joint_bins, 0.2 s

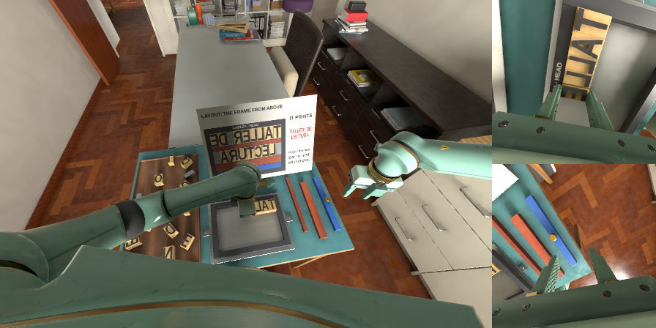R joints 94 55 -123 108 -120 69 -143, 404 -300 130, 0 0 -100, 0 -100 0, 50. L joints 33 15 -64 96 71 -117 31, 346 43 38, 0 0 -100, -95 -30 0, 41. Torso joints 409. Base. Camera 114 9 654, 56 8 -83, 13 -99 0

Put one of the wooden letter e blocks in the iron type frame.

128 128 128 128 128 128 128 115 128 128 128 127 128 128 128 130 128 128 128 128
